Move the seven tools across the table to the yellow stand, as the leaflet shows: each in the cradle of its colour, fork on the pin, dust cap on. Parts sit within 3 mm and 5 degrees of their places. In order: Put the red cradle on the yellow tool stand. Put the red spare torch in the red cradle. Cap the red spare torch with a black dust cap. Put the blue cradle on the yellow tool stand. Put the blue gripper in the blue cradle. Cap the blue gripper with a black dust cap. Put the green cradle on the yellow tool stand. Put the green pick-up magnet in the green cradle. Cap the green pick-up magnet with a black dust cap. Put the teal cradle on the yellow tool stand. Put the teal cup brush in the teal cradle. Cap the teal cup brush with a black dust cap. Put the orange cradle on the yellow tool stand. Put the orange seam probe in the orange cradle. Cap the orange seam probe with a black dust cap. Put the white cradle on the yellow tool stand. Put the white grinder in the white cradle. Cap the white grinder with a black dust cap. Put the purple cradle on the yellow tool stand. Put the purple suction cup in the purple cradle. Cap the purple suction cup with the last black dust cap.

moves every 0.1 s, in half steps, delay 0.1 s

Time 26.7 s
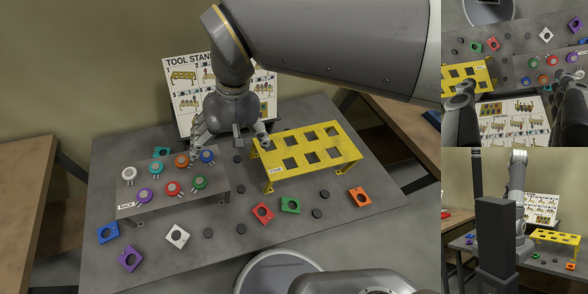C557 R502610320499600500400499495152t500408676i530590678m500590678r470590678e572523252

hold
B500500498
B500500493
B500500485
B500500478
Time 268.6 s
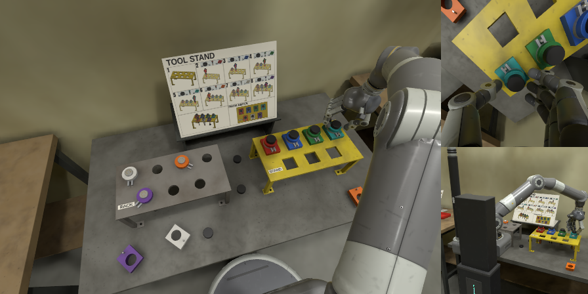C557 R616661380491599506411490544050t500462676i530535678m500536678r470535678e572562296

R500468500i500510500
R502468494500504500500
R504474485500512500500
R507484473499522502500
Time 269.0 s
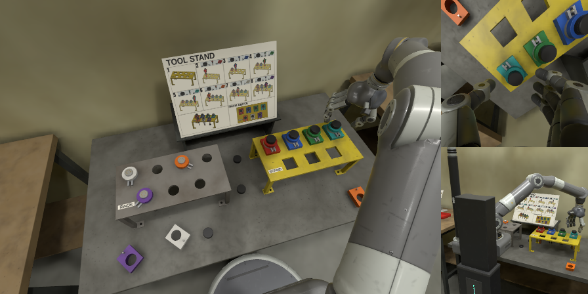C557 R616655379491599506411490545078t500448676i530550678m500550678r470550678e571560294

R511490465499530502500
R515496461499534502500
R515500461499536502500
R515502461499536502500
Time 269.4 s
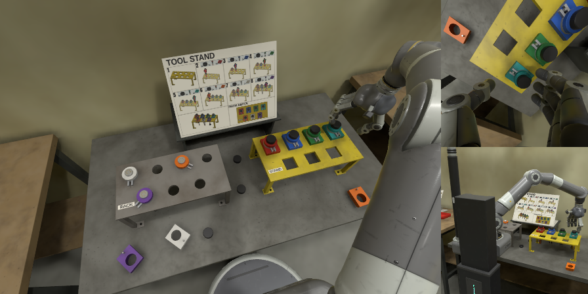C557 R618652372492599508423489563079t500448676i530550678m500550678r470550678e570553290

R515502461499534502500
R515502461497534501500
R514502458497534501500
R514502458499534502500
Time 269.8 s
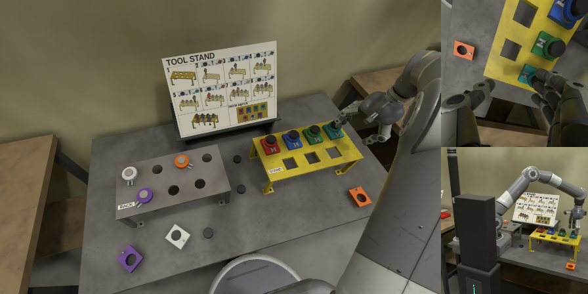C557 R622653363493599509444488582079t500448676i530550678m500550678r470550678e568549286

R517500460499534502500
R517500460497536501500
R515504461497536501500
R515502461497534501500
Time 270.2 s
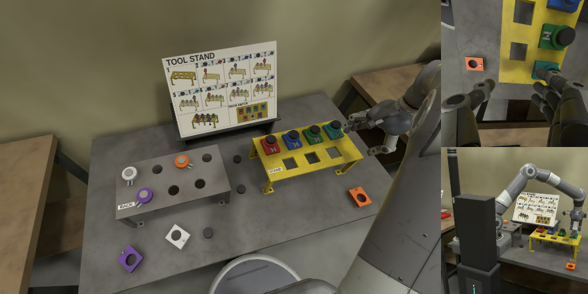C557 R625654353495599510472489595079t500448676i530550678m500550678r470550678e566545282

R515500461497534501500e487490494
R515500461497534501500
R515502461497534501500
R515502461497534501500
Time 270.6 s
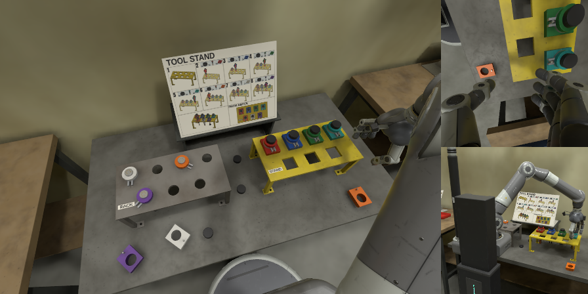C557 R629654344496599510499490599079t500448676i530550678m500550678r470550678e564542280

R514504462497534501500
R513508464497534501500
R514512462497534501500
R514514462497534501500
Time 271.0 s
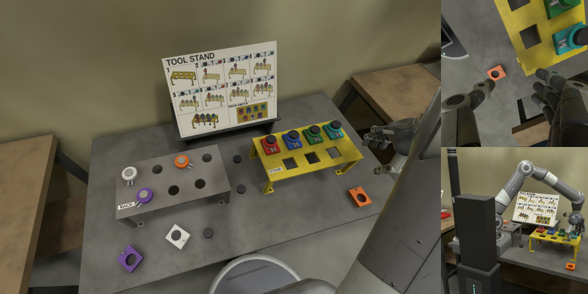C557 R632655336498600509525491596079t500448676i530550678m500550678r470550678e563540279

R513518464497536501500
R512522466497536501500
R512526468497534501500
R511530470497534501500
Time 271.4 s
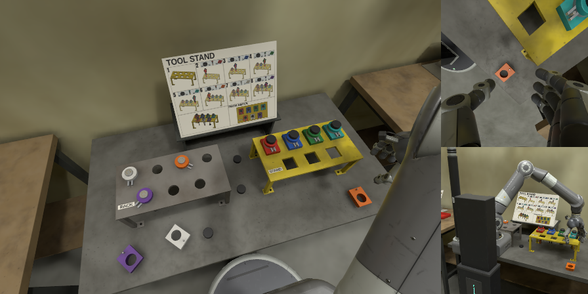C557 R635659329499600508548493587079t500448676i530550678m500550678r470550678e562541279

R509532473497534501500
R508536477496534500500
R506538481496534500500e494526528
R506540485497534501500
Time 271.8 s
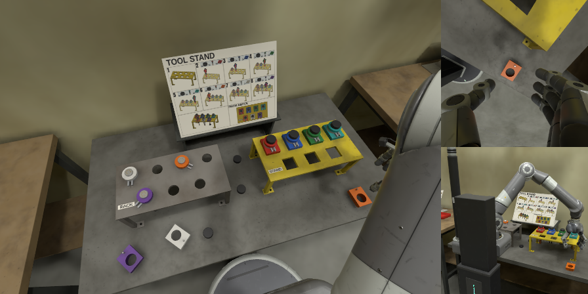C557 R637667322500600505572496569079t500448676i530550678m500550678r470550678e562544283

R503540488497534501500
R504540491496534500500
R503542493496534500500
R502542494497536501500
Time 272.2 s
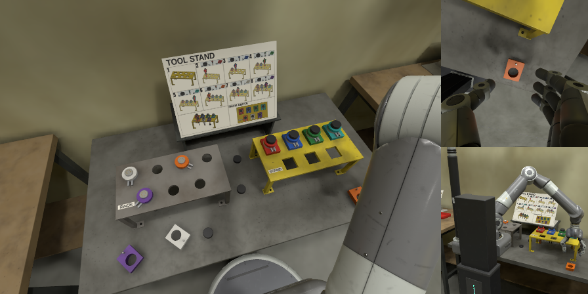C557 R638677320500600502588499547079t500448676i530550678m500550678r470550678e562550289

R501542494498532499500
R500548496498520499500
R498554499500510500500
R501548498
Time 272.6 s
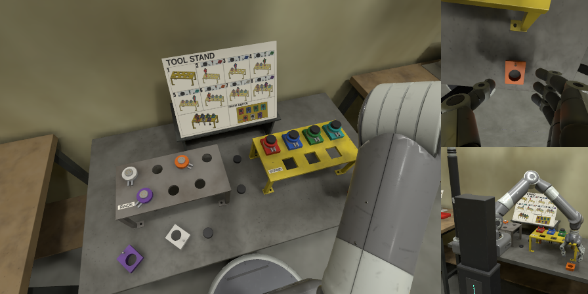C557 R638687319500600500596500528079t500448676i530550678m500550678r470550678e563558295

R501534498
R499516497
hold
hold
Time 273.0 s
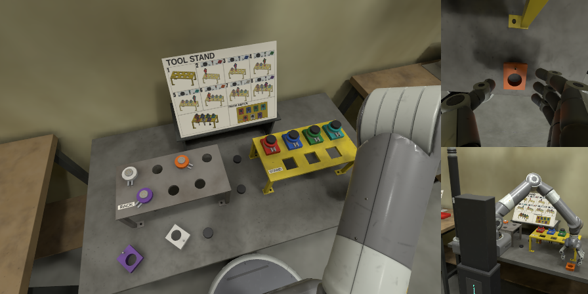C557 R638694319500600501596500527079t500448676i530550678m500550678r470550678e565562298

hold
hold
R502506501
R504512502
R502518501
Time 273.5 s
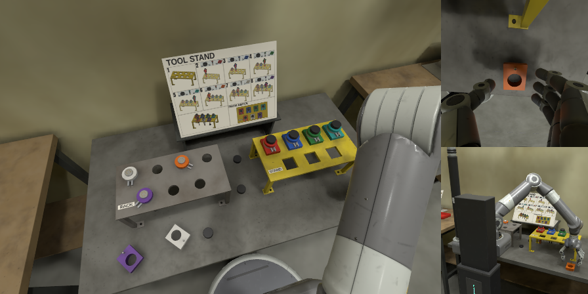C557 R639694319500600501596499528079t500448676i530550678m500550678r470550678e565562298

R501520498
R503524499
R504524502
R501522503e502518512
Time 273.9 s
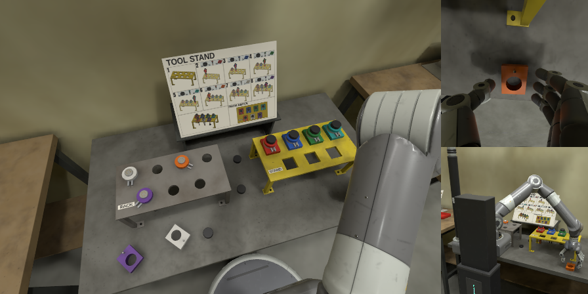C557 R639699319500600501596500527079t500448676i530550678m500550678r470550678e567565299

R499518502
R498514499
R501510498
hold
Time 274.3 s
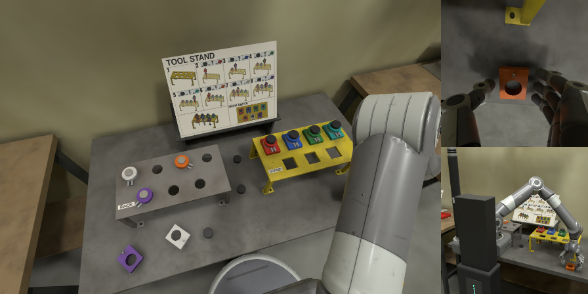C557 R639703319500600501596499528079t500448676i530550678m500550678r470550678e568568301

hold
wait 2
Rt500508500i500492500m500492500r500492500
Rt500512500i500488500m500488500r500488500
Rt500512500i500488500m500488500r500488500
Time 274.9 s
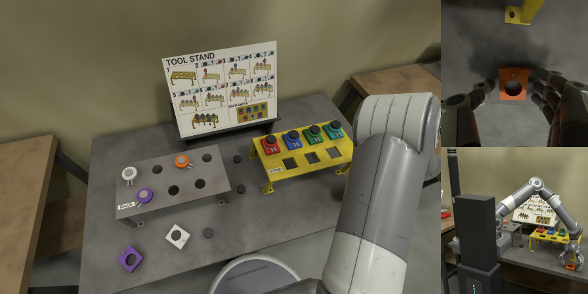C557 R639703319501600501596499528077t500448676i530549678m500549678r470549678e568568301

Rt500512500i500489500m500489500r500489500
Rt500503499i500499500m500498500r500499500
Rt500509498i500496499m500496499r500496499
Rt500515496i500494498m500493498r500493498
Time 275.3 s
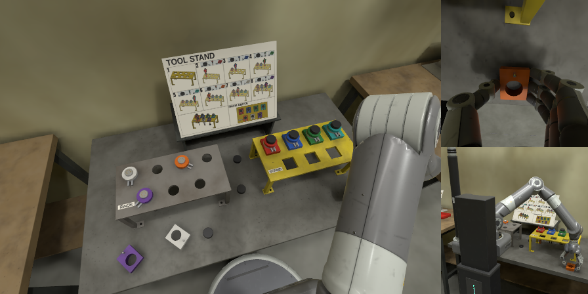C557 R639703319501600501596499528055t500459676i530537678m500537678r470537678e568568301

Rt500516496i500492498m500492498
R500500500t500516497i500491499m500491499r500491499
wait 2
R501492498m500491498
R501482498500498500500
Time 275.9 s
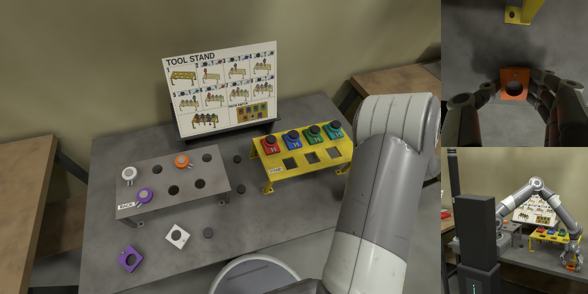C557 R639703319501600501596499528053t500461676i530537678m500537678r470537678e568568301

R498478499500492500500
R496476498500484500500
R496468498498474499500
R496458498497466501500
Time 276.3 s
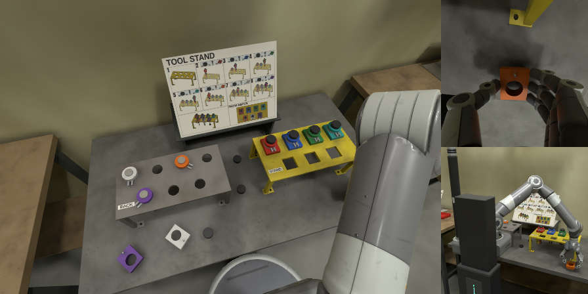C557 R639700319501600501595499532053t500461676i530537678m500537678r470537678e567565299

R496454498499462502500
R497454497500462500500
R493454497500464500500
R487454499499464502500
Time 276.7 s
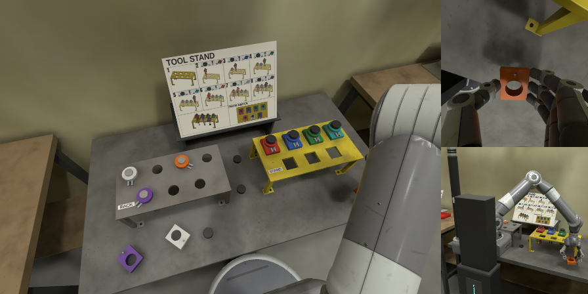C557 R638689318501600501581499559053t500461676i530537678m500537678r470537678e567556293

R485456500499462502500
R483458499500464500500
R480460500500464500500
R476464500499464502500
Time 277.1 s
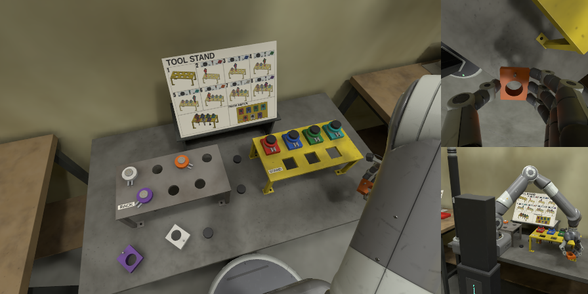C557 R635681318500600501563499577053t500461676i530537678m500537678r470537678e565548287

R473466502499464502500
R471466501500462500500
R470466500500462500500
R470466500500464500500
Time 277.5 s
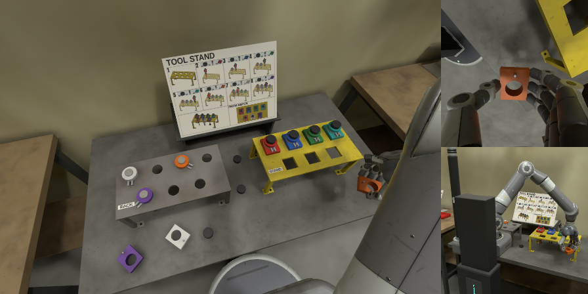C557 R629672318500600501535499594053t500461676i530537678m500537678r470537678e562541279

R469470502499464502500
R468470504497464501500e482480477
R465472505498464499500
R463474506500464500500
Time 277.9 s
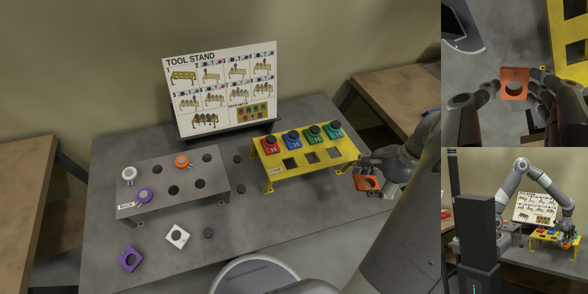C557 R622665318500600501507499600053t500461676i530537678m500537678r470537678e558535273

R463478506499464502500
R462482508499462502500
R458486510500462500500
R458488512500464500500
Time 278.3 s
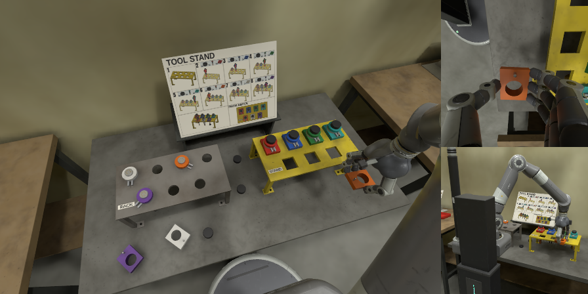C557 R614660319499600501478499597053t500461676i530537678m500537678r470537678e555531267

R460494513499464502500
R458498517499464502500
R458498517500464500500
R458498517502464501500
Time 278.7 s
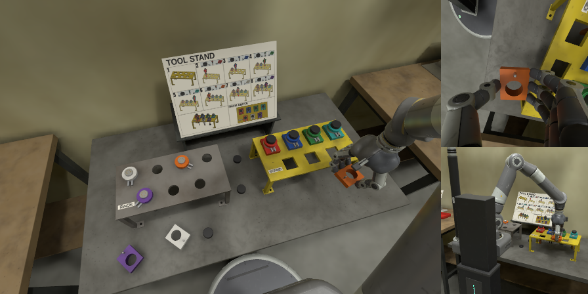C557 R604658322499600500451499587053t500461676i530537678m500537678r470537678e553529263

R458500517502464501500
R461500516500464500500
R461500516500462500500
R458500517500462500500
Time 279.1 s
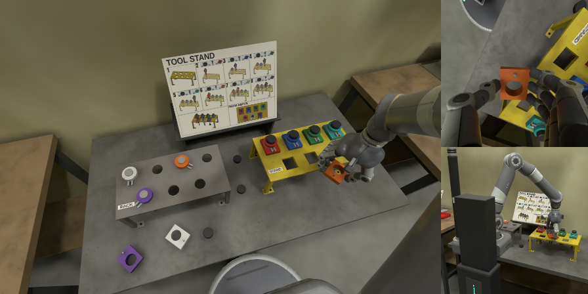C557 R595658326499600501428499570053t500461676i530537678m500537678r470537678e552528262

R460500518500464500500
R460500518501464503500
R459500515501464503500
R459500515500464500500
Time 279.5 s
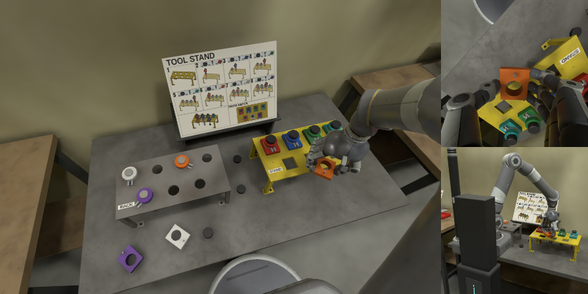C557 R587658329499600500413499549053t500461676i530537678m500537678r470537678e550528261

R459502515500464500500
R459504515502464501500
R461502516502464501500
R459500515500462500500
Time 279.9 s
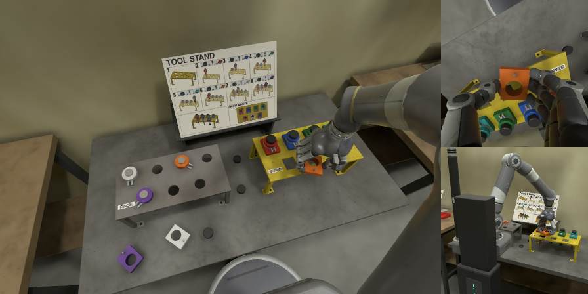C557 R577659333498600500402498519053t500461676i530537678m500537678r470537678e549528261

R458504517500462500500
R462506516502464501500e487506510
R470512513502468501500
R477520512500474500500
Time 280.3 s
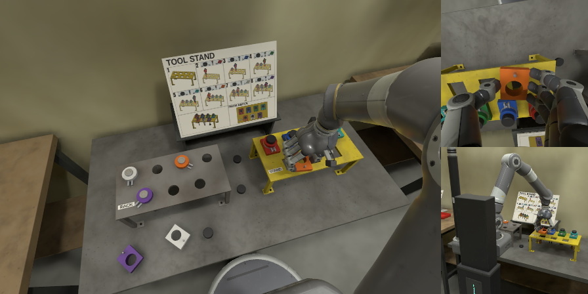C557 R568660337498600500401498489053t500461676i530537678m500537678r470537678e547528263

R486526512500484500500
R494528508500494500500
R497518503
R497504501502500501500
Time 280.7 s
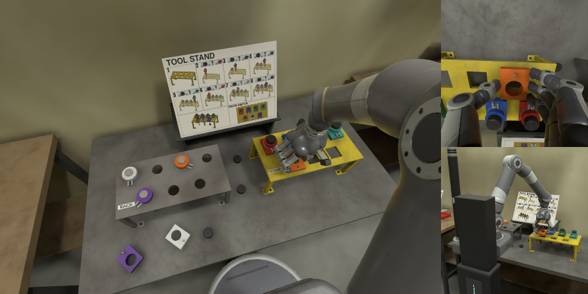C557 R565665339498600500403498476053t500461676i530537678m500537678r470537678e547531267

hold
hold
hold
hold
hold
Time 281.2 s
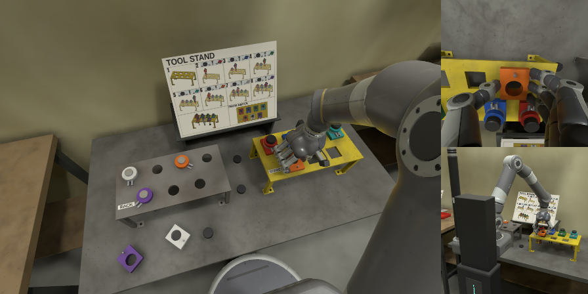C557 R564666339498600500403498476053t500461676i530537678m500537678r470537678e547531268

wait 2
R502500501
R501502503498498499500
R499504502
R499506502
R499504502498500499500
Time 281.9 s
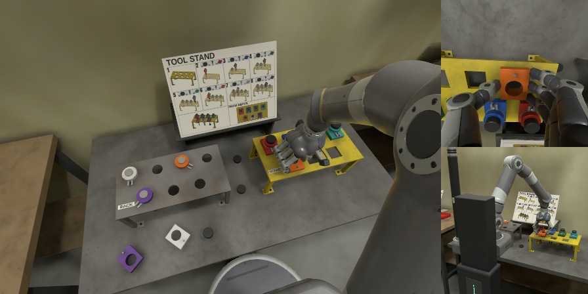C557 R564667340498600499403498475053t500461676i530537678m500537678r470537678e547531268

R499502502
hold
hold
hold
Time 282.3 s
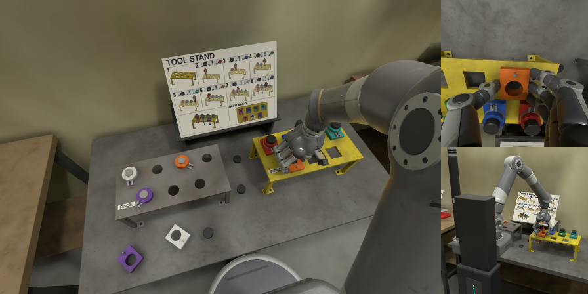C557 R564667340499600499403498475053t500461676i530537678m500537678r470537678e547532270

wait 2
R500500500
hold
R501502503
R501504503
R500504500
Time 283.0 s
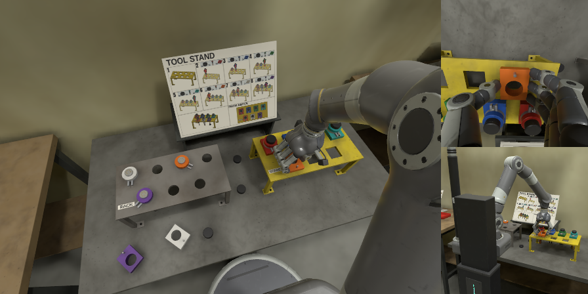C557 R564668340499600499403498475053t500461676i530537678m500537678r470537678e547532270

hold
R500502500
R500504500
R500504500
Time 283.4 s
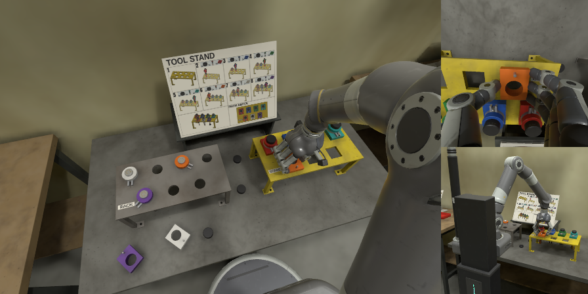C557 R564668340499600499403498475053t500461676i530537678m500537678r470537678e547533270

R500500500
hold
R500500500
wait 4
R501500498
hold
hold
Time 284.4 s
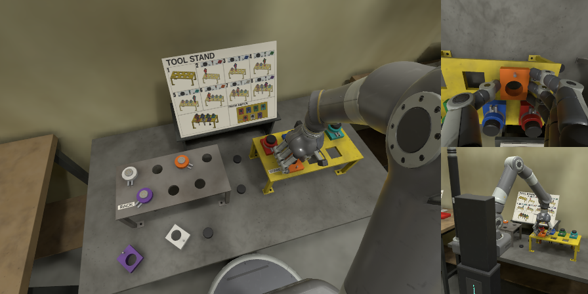C557 R564669340499600499403498475053t500461676i530537678m500537678r470537678e547533270

R500502500
hold
hold
hold
R499502497
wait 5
R501500498
hold
hold
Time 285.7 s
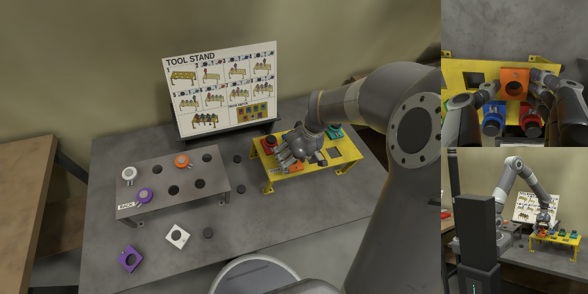C557 R564669340499600499403499475053t500461676i530537678m500537678r470537678e547532270

R500502500
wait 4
R498502499
hold
R498500499
hold
R498502499
hold
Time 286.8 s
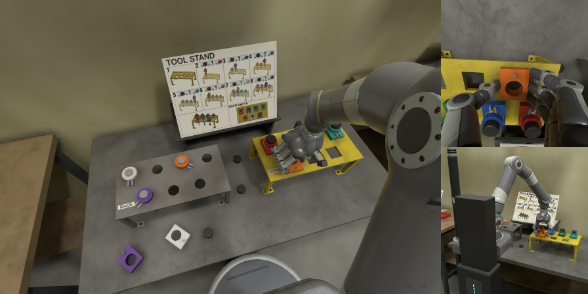C557 R564669340499600499403498475053t500461676i530537678m500537678r470537678e547532270

hold
R498500499
R498502499
hold
R498502499
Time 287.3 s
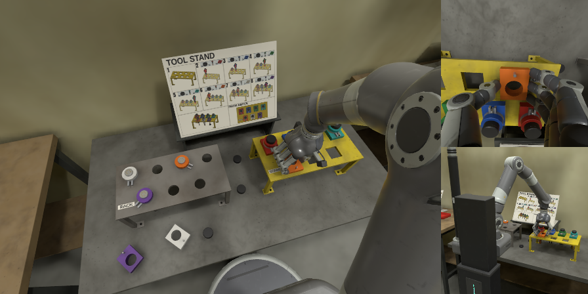C557 R564669340499600499403498475053t500460676i530537678m500537678r470537678e547533270

hold
hold
hold
R498502499
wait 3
Rt500510498i500494499m500495499r500494499
Rt500502500i500499500m500499500r500499500
Rt500499500i500501500m500501500r500501500
Rt500498500i500503500m500503500r500503500
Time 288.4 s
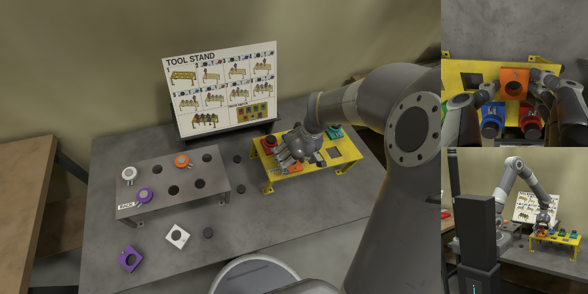C557 R564670340499600499403498475054t500460676i530536678m500537678r470536678e547533271

R500500500t500497500i500504500m500504500r500504500
Rt500496500i500505500m500505500r500505500
Ri500504500m500504500r500504500
hold
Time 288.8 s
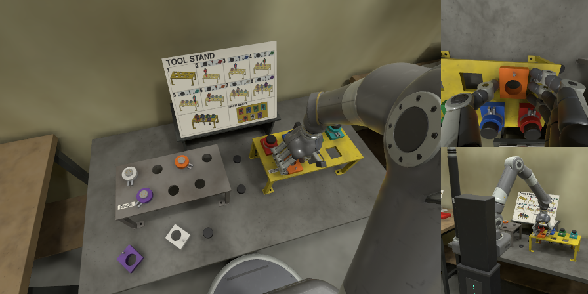C557 R564670340499600499403498475061t500456676i530540678m500540678r470540678e547533271

Rt500499500
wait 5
R500494500
R500486500
R500478500
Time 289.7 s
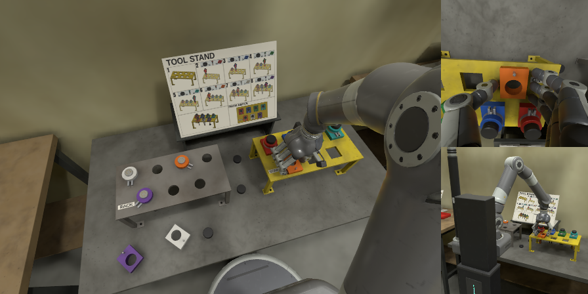C557 R564669340499600499403498475065t500455676i530542678m500542678r470542678e547533270

R500468500
R498456499
R496450498
R494450499
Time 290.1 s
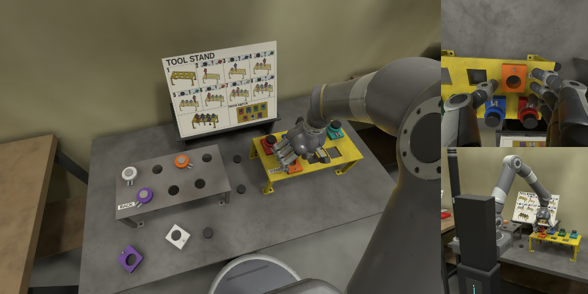C557 R564662340499600499403498475065t500455676i530542678m500542678r470542678e546530266

R485456500
R451468503500498500500
R418480504500496500500
R402492506498496499500
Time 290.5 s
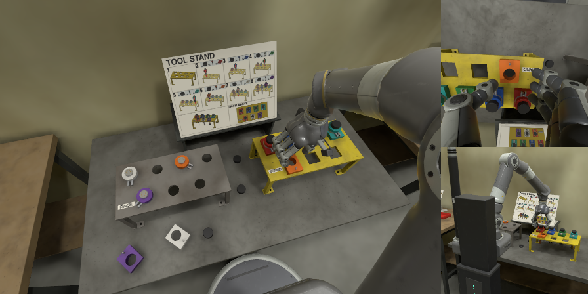C557 R561653340499600499403498475065t500455676i530542678m500542678r470542678e545527260

R400498505498496499500
R399500502500496500500
R398500500502496501500
R399500502500496500500
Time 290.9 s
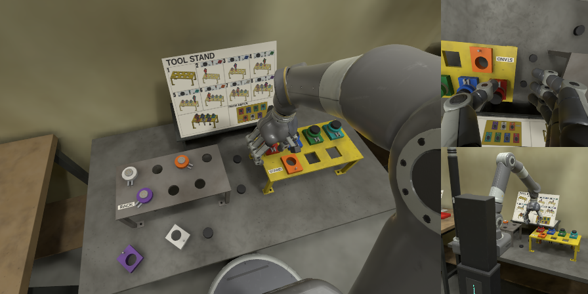C557 R536651341499600499404499472065t500455676i530542678m500542678r470542678e538527259

R400502505500496500500
R400502505
R399498502502496501500
R398498500
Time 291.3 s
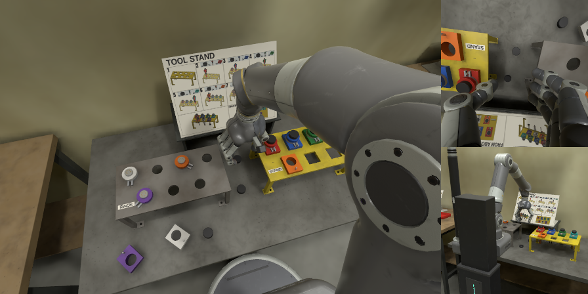C557 R516652341500600499405499469065t500455676i530542678m500542678r470542678e532528261

R399500502499496502500
R400500505499494502500e457518514
R400500505
R400500500502496501500
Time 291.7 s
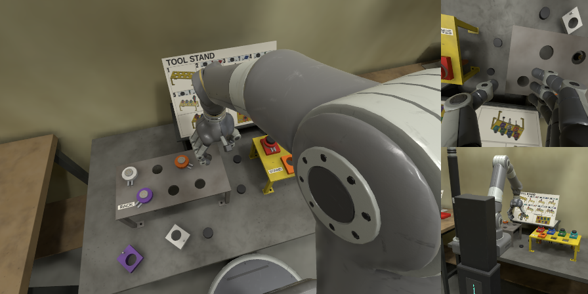C557 R493651342500600499406499466065t500455676i530542678m500542678r470542678e523532264

R404504500502496501500
R415514500
R428524501500498500500
R448524499
